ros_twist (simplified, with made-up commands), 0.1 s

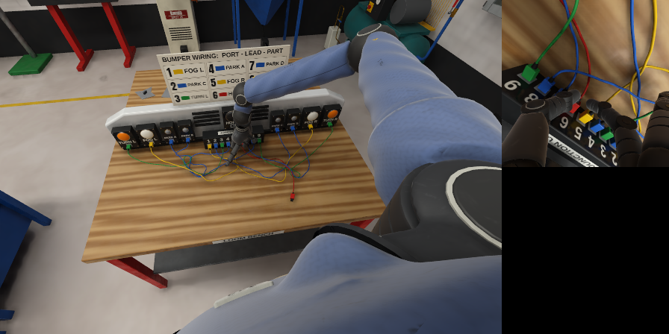R 808 -396 902, 20 -8 -98, -30 94 -14, 66, tips 0 -20 178, 15 125 157, -15 12 178. Base. Head -30 53. Camera 120 -44 1752, 52 -31 -80, -51 -86 0

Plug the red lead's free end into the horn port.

twist: {linear: {x: 0.000, y: 0.000, z: 0.000}, angular: {x: 0.00, y: 0.00, z: 0.00}}
gripper: {position: 0.074}
thumb: {thumb_x: 0.000, thumb_y: 0.051, thumb_z: -0.006}
index: {index_x: 0.000, index_y: 0.000, index_z: 0.000}
middle: {middle_x: 0.000, middle_y: 0.000, middle_z: 0.000}
cmd_vel: {linear: {x: 0.003, y: 0.000}, angular: {z: 0.01}}
head: {pan: 0.00, tilt: 0.00}
